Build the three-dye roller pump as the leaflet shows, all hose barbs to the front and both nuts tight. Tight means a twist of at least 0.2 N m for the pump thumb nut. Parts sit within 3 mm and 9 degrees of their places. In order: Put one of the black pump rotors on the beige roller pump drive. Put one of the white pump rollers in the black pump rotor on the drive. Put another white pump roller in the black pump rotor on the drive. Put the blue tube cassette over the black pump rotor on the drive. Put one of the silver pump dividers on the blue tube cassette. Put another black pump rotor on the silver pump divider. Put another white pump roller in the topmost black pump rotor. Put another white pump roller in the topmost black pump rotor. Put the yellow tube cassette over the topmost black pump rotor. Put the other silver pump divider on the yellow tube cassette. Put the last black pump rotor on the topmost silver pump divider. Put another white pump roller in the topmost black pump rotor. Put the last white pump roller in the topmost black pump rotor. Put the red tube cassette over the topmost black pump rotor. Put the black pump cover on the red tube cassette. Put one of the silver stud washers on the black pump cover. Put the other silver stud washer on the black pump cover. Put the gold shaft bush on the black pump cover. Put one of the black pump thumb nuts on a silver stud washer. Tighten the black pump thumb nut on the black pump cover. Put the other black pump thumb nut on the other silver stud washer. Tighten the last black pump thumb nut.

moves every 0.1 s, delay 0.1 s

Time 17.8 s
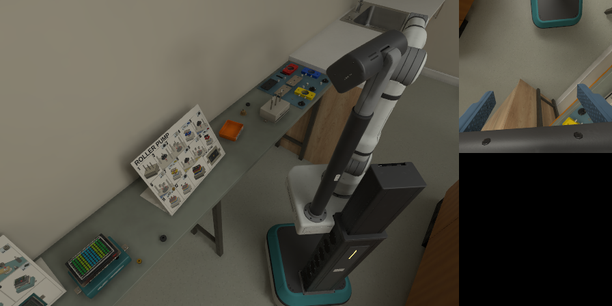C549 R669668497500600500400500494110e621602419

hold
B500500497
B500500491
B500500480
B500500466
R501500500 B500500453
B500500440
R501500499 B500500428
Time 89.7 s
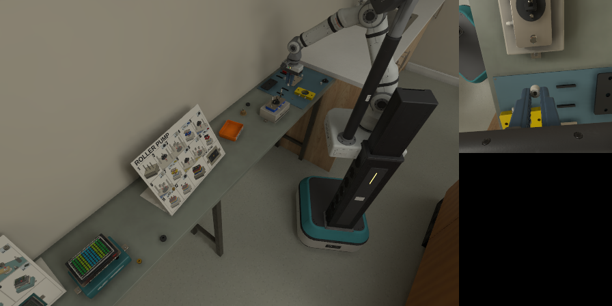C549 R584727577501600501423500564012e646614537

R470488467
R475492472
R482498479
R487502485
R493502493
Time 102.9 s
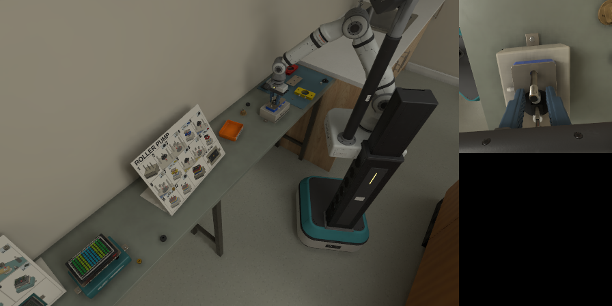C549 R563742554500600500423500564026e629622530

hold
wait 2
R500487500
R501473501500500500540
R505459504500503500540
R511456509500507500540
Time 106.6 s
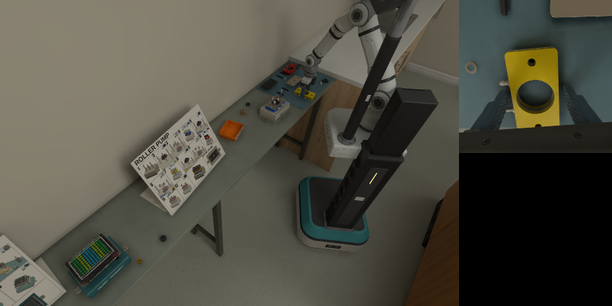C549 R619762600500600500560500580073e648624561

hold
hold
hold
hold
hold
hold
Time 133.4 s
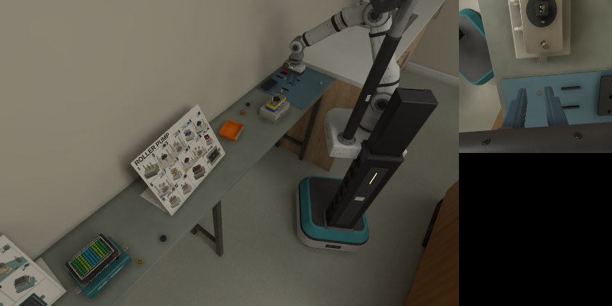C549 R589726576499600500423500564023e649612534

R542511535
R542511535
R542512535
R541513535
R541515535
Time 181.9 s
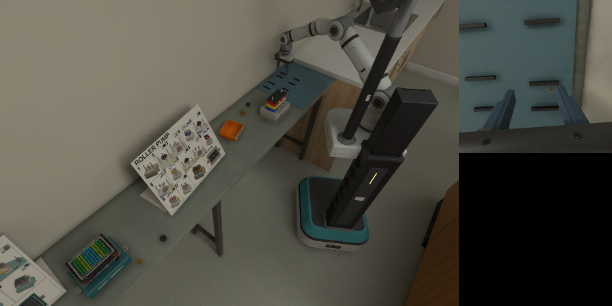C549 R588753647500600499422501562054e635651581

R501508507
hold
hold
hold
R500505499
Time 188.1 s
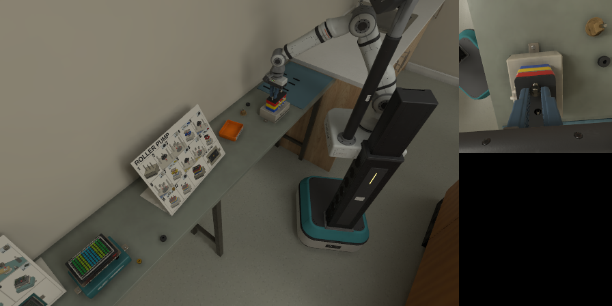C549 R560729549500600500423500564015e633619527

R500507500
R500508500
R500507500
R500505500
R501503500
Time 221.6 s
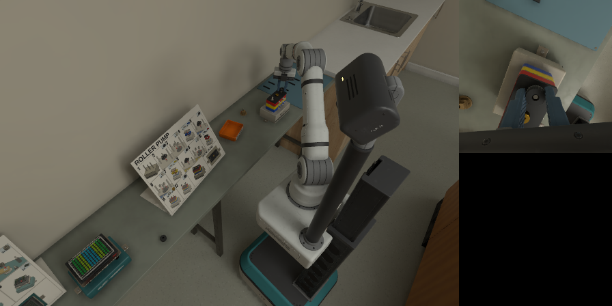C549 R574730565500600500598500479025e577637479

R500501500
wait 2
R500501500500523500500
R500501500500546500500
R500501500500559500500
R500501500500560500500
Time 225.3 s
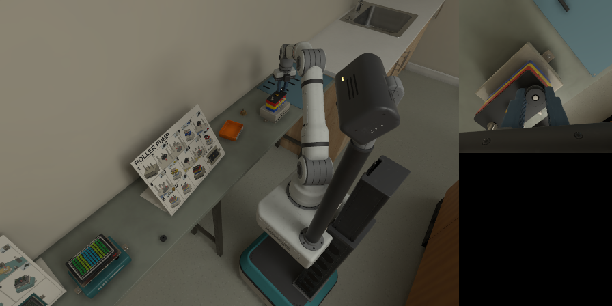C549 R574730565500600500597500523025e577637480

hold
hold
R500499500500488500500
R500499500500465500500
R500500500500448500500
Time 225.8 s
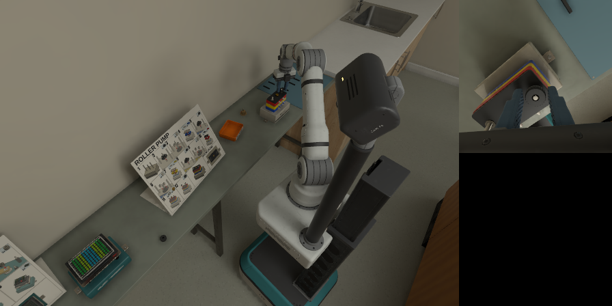C549 R574730565500600500594501534033e577637480

R500500500500441500500
R500500500500440500500
R500500500500440500500
R500500499500440500500
R500500500500440500500
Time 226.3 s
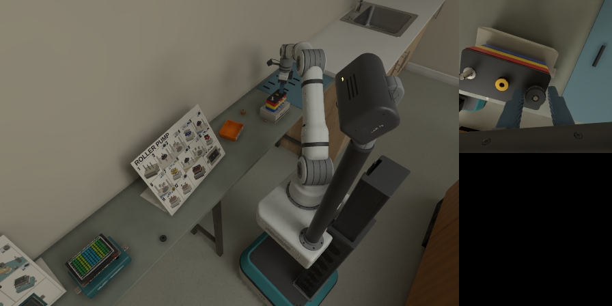C549 R574730565500600500519500598033e577637480

R500500500500440500500
R500500500500440500500
R500500500500440500500
R500499500500440500500
R501500500500441500500
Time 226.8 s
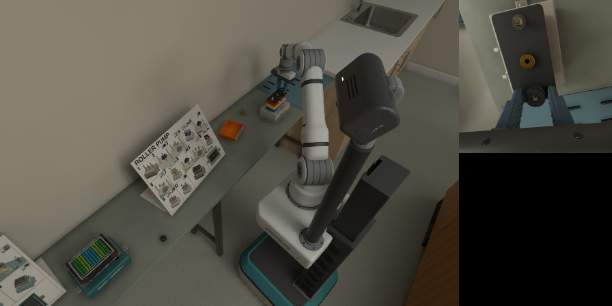C549 R574730565500600500424500565033e577637480

R501500500500441499500
R500500499500440499500
R499500499500440500500
R500500500499440500500
R501499500500440500500
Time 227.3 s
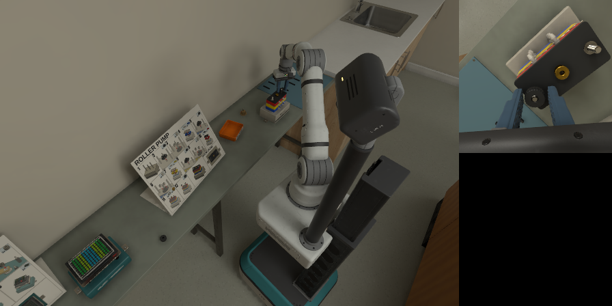C549 R574731565500600500406500467033e577637480

R500500500500440500500
R500500500500440500500
R500500500500440499500
R500500500500440500500
R500499499500440500500
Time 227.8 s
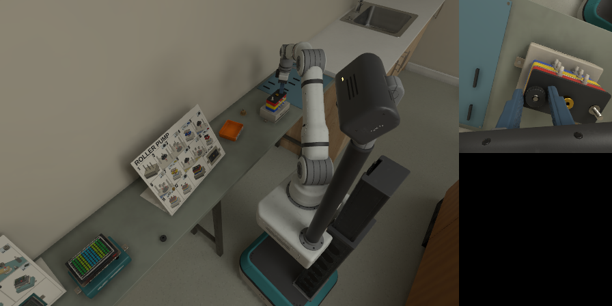C549 R574731565500600500483500402033e577637480

R500499500500440500500
R500500500500440500500
R500500500500441500500
R500500500500441500500
R500500500500440500500
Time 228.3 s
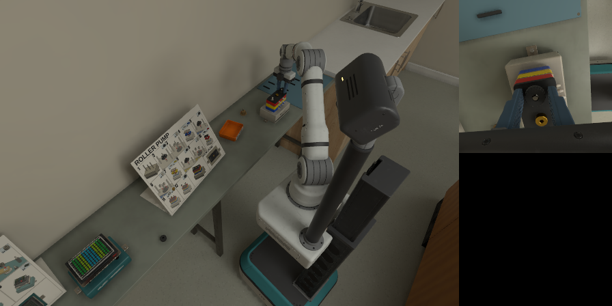C549 R574730565500600500577500436033e577637480

R500500500500452500479
R500500500500475500500
hold
hold
hold
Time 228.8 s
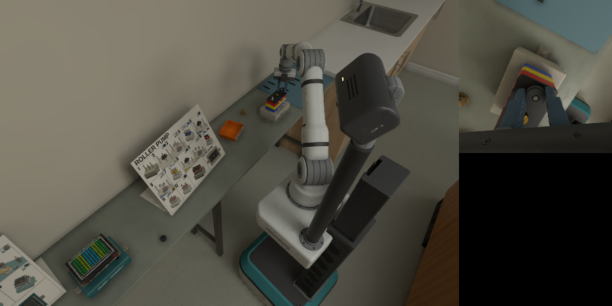C549 R574731565500600500599500484025e577637480

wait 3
R500499500500523500500
R500499500500547500500
R500500500500559500500
R500500500500559500500
R500500500500560500500
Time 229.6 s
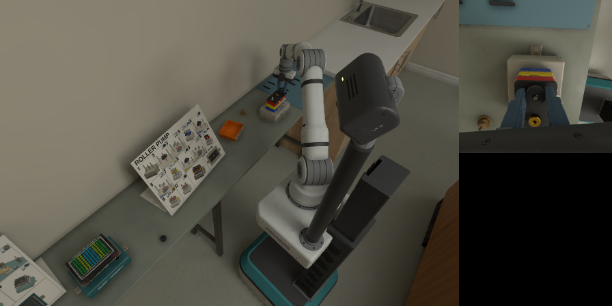C549 R574731565500600500578500437025e577637480

R501500500500560500500
R501500500500560500500
R501500500500560500500
R501500499500560500500
R501500499500560500500
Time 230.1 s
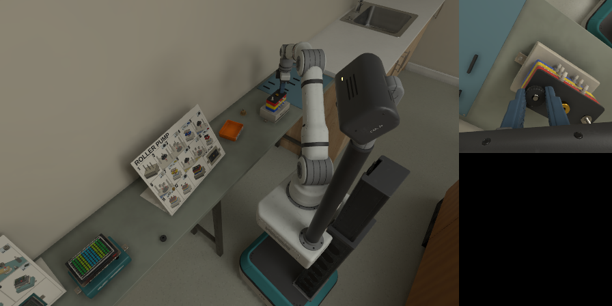C549 R574731565500600500484500401025e577637480

R501500499500560500500
R501500499500560500500
R500500499500560500500
R500500499500560500500
R500500499500560500500
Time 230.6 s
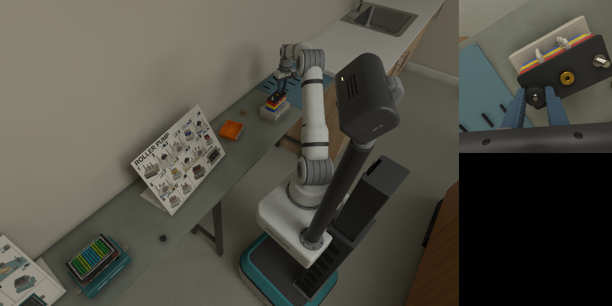C549 R574731565500600500406500465025e577637480

R500500499500560500500
R500500499500560500500
R500500499500560500500
R500500499500560500500
R500500499500560500500
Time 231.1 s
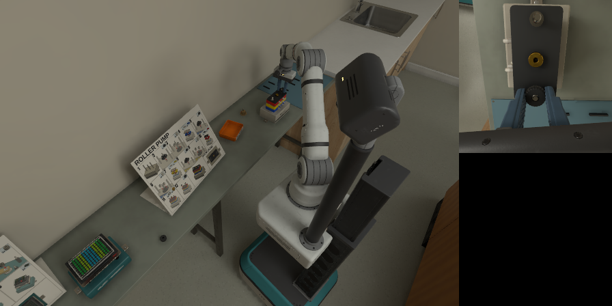C549 R574731565500600500423500564025e577637480

R500500499500559500500
R500500499500559500500
R500500499500560500500
R500500499500560500500
R500500499500560500500
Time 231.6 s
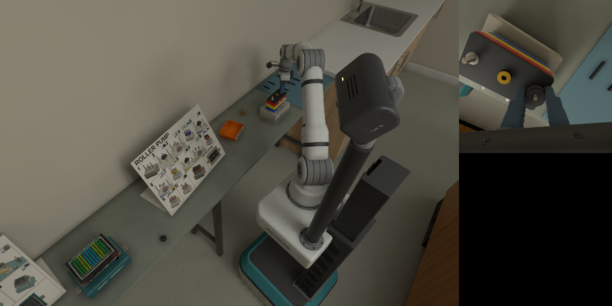C549 R574731565500600500517500599025e577637480

R500500500500560500500
R500500500500560500500
R500500500500556500500
R500500500500537500500
hold
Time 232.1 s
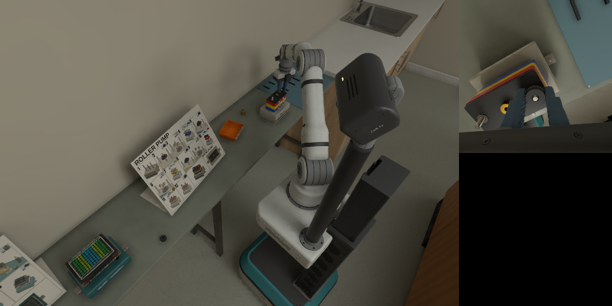C549 R574731565500600500593500535025e577637480

hold
hold
R500500500500500500515
R500500500500500500508
hold
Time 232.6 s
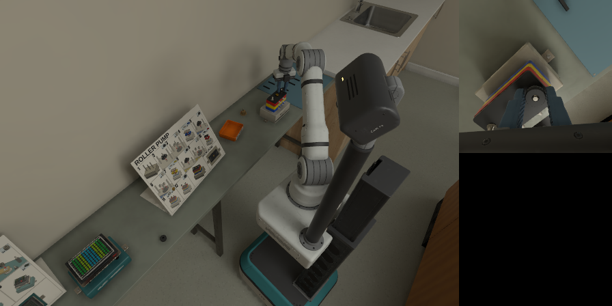C549 R574731565500600500597500523033e577637480

hold
hold
hold
R500499500500488500500
R500499500500465500500
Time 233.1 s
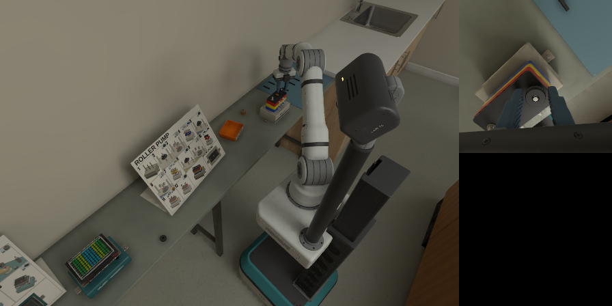C549 R574731565500600500597500524033e577637480

R500499500500447500500
R500500500500441500500
R500500500500440500500
R500500499500440500500
R500500499500440500500
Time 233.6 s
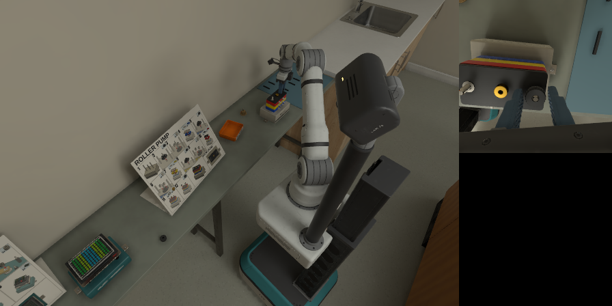C549 R574731565500600500539500592033e577637480

R500500500499440500500
R500500500499440500500
R500500500500440500500
R500499500500440500500
R501499500500440500500
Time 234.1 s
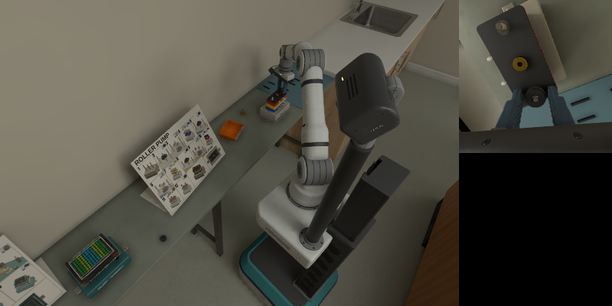C549 R574731565500600500439500579033e577637480

R500500500499441500500
R500500500500441500500
R500500500500440500500
R500500500500440500500
R500500500500440499500
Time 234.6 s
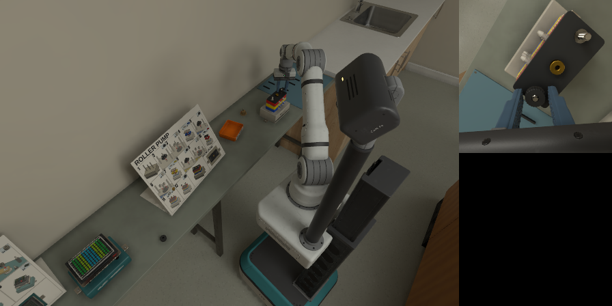C549 R574731565500600500401500487033e577637480

R500500500500440499500
R500499499500440500500
R500499499499440500500
R501500500500440500500
R500500500500440500500
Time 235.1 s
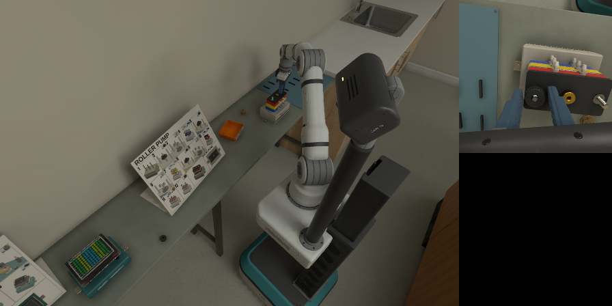C549 R574731565500600500463500407033e577637480

R500500500500440500500
R500499500500440500500
R500500500500440500500
R500500500500440500500
R500500500500440500500
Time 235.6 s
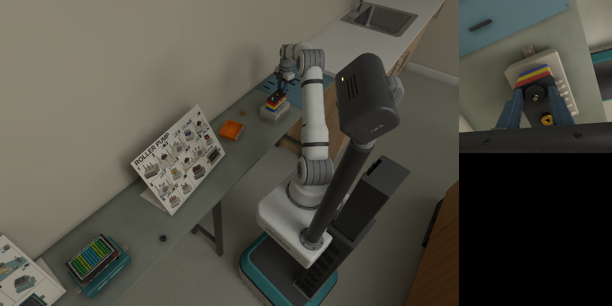C549 R574731565500600500562500422033e577637480

R500500500500441500500
R500500500500453500479
R500500500500475500500
hold
hold
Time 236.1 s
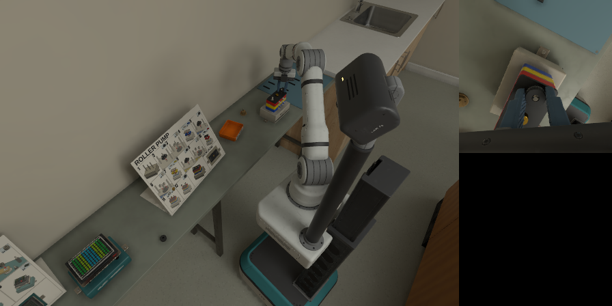C549 R574731565500600500599500485026e577637480

hold
hold
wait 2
R500500500500523500500
R500500500500547500500
R500500500500559500500
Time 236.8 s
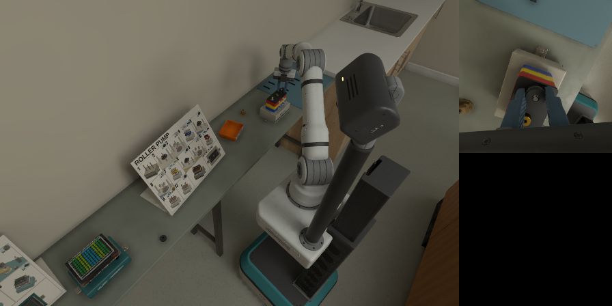C549 R574731565500600500594500465025e577637480

R500500500500560500500
R500500500501560500500
R500500500501560500500
R500500500500560500500
R500500499500560500500
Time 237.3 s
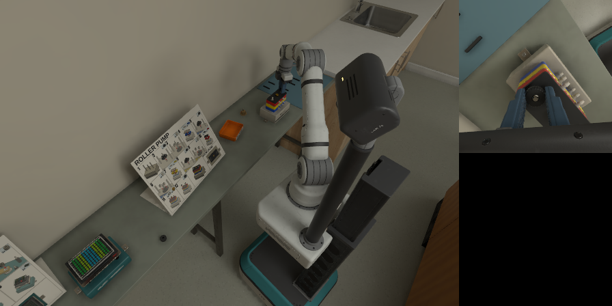C549 R574731565500600500516500401025e577637480

R500500499500560500500
R500500499500560500500
R500500499500560500500
R500500499500560500500
R500500499501560500500
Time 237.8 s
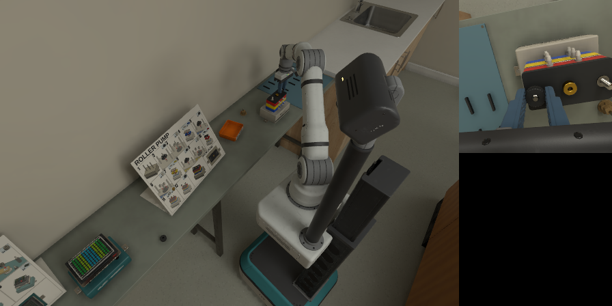C549 R574731565500600500422500437025e577637480

R500500499501560500500
R500500499500560500500
R500500499500560500500
R500500499500560500500
R500500499500560500500
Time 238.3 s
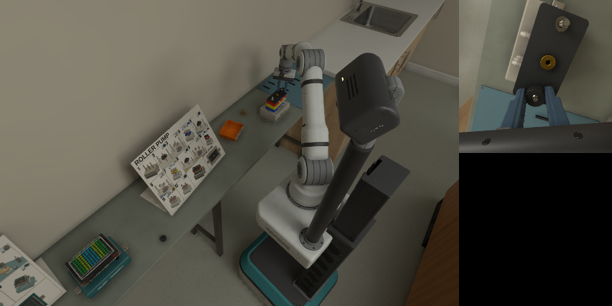C549 R574731565500600500407500537025e577637480

R500500499500560501500
R500500499500560501500
R500500499500560500500
R500500499500560500500
R500500499501560500500
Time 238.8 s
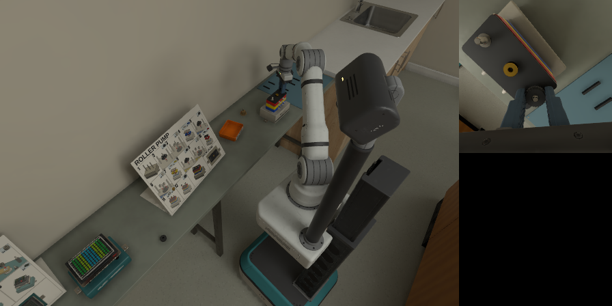C549 R574731565500600500486500599025e577637480

R500500499501560500500
R500500499500560500500
R500500499500560500500
R500500500500560500500
R500500500500556500500
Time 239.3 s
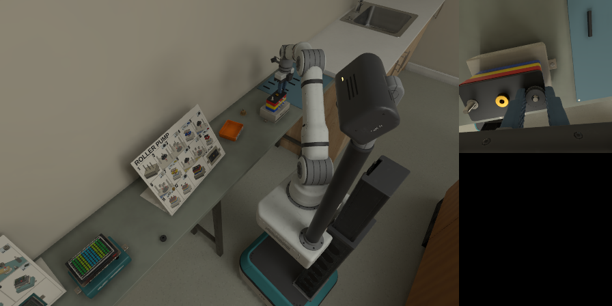C549 R574731565500600500579500561025e577637480

R500500500501536500500
R500500500501515500500
hold
hold
R500500500500500500514
R500500500500500500508
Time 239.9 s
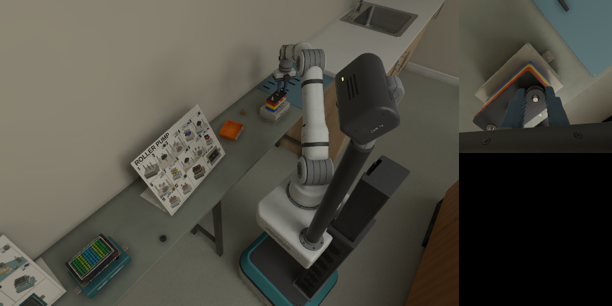C549 R574731565500600500597500522025e577637480

hold
hold
R500499499500496500500
R500499499500476500500
R500499500500455500500
